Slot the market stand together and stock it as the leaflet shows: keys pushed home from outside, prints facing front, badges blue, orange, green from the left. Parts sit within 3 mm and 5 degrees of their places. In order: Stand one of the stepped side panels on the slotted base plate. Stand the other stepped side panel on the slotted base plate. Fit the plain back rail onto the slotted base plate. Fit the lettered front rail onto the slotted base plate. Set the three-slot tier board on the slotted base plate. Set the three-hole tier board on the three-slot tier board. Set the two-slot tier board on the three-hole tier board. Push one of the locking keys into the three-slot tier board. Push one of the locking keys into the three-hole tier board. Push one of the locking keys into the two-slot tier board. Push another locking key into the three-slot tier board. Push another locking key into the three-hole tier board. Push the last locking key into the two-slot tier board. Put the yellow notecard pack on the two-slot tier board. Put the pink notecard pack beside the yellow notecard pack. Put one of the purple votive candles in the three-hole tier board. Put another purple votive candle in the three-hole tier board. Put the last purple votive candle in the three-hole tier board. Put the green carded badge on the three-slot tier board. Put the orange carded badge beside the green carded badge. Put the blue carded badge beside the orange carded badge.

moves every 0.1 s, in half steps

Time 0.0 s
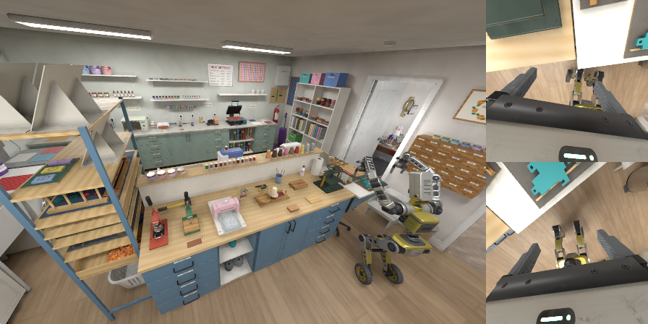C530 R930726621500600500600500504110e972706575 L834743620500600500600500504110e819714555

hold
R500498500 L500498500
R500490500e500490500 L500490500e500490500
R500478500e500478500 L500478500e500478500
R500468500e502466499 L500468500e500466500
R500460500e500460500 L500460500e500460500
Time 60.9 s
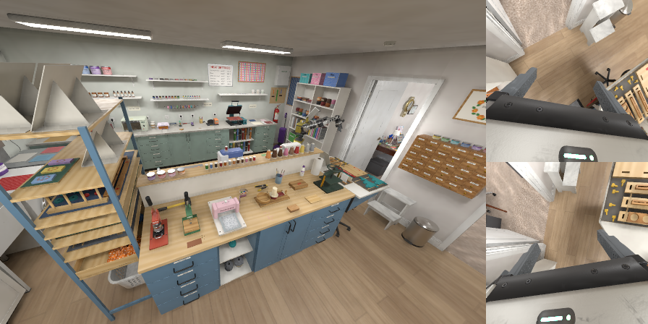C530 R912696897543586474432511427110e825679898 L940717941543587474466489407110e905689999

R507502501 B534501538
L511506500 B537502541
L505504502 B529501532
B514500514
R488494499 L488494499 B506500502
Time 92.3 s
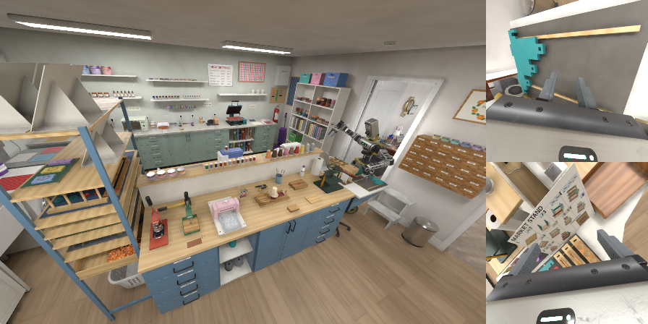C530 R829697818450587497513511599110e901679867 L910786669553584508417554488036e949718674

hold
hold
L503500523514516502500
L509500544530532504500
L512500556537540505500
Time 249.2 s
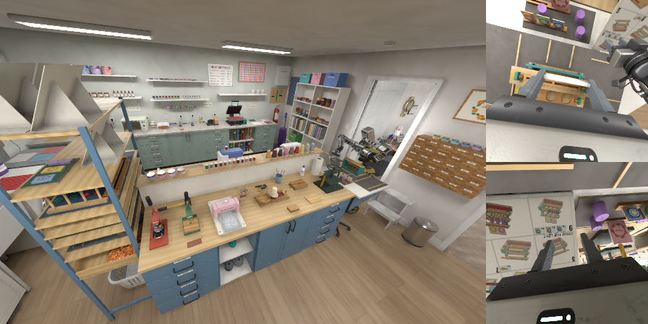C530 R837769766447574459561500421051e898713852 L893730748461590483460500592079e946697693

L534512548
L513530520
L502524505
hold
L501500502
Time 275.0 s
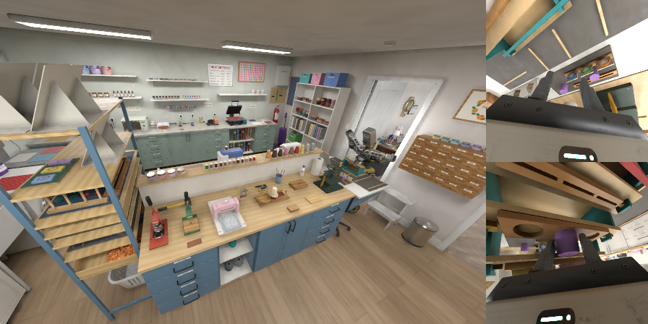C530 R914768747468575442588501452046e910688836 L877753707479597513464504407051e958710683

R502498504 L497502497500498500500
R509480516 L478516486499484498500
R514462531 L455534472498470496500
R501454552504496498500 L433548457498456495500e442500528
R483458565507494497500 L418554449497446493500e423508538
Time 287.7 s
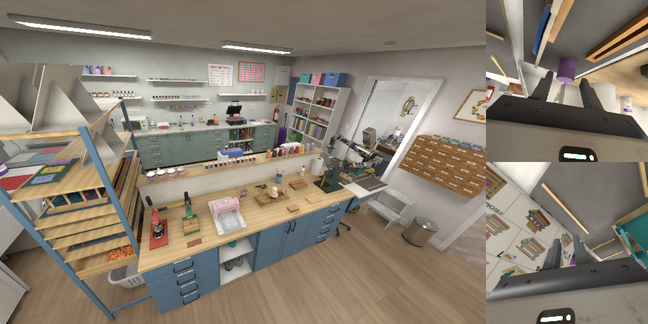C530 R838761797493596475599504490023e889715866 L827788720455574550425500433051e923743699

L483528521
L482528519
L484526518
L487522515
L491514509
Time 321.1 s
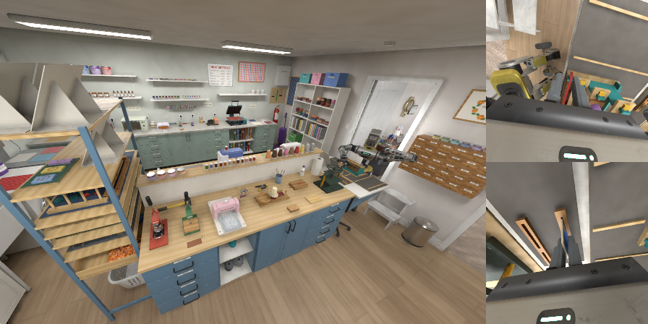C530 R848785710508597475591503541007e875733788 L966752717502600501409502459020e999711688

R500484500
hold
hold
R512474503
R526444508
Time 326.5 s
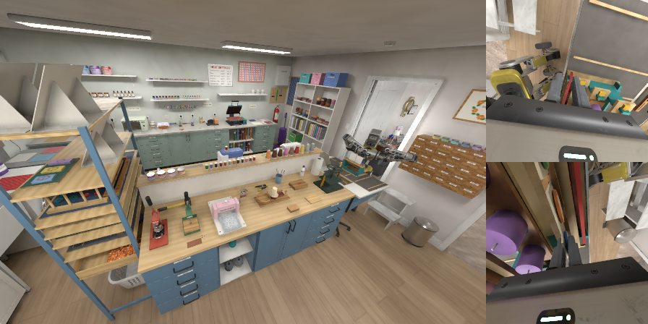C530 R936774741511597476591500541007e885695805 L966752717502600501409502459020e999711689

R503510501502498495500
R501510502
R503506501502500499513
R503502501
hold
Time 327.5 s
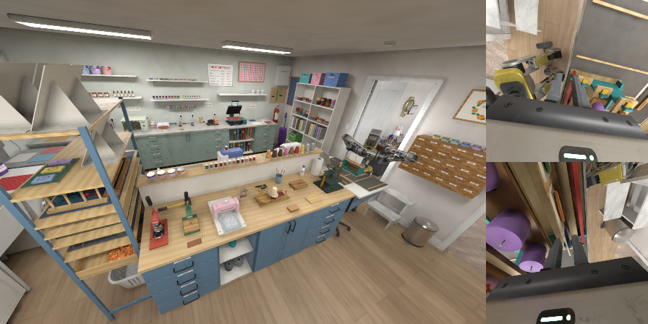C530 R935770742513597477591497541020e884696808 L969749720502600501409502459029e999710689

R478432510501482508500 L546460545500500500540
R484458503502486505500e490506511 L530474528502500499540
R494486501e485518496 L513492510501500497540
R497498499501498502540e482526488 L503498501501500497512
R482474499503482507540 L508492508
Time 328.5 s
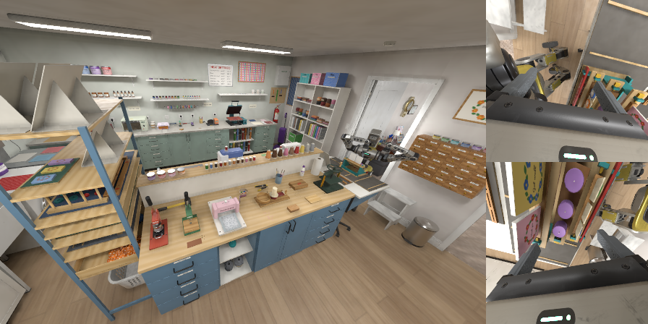C530 R922739744500599488554510584110e882696810 L978741729502600501409503459110e999707693

R514416531507444525500e536466502
R532422534506446524500e540466496
R535438530506454519500
R528454523506466515500
R516476512504480509500e513496490 L500500500
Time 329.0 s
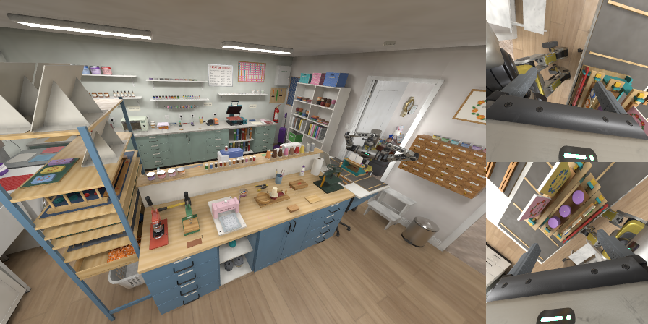C530 R928720752485598491509511599110e891688810 L978741729502600501409502459110e999707693

R506492504
hold
hold
hold
hold
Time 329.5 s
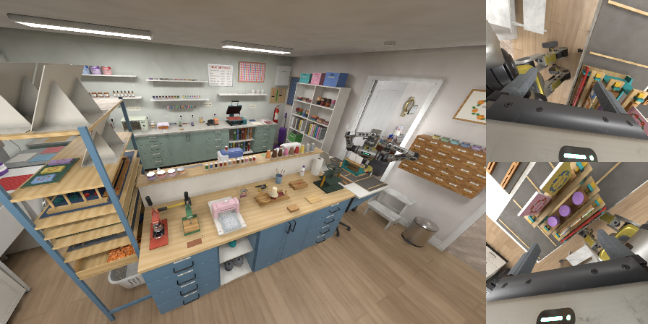C530 R929719753484598491506510599110e892688809 L978741729502600501409502459110e999707693

hold
hold
hold
hold
hold
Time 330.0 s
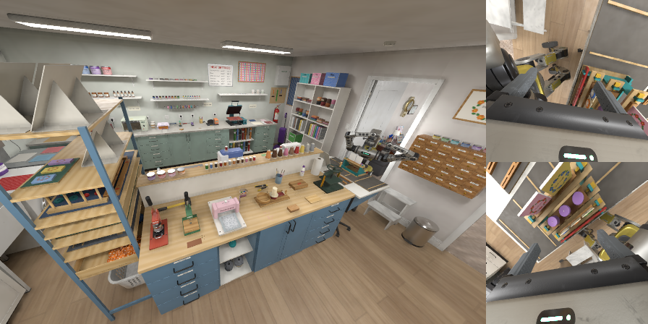C530 R929719753484598491506510599110e892688809 L978741729502600501409502459110e999707693

done
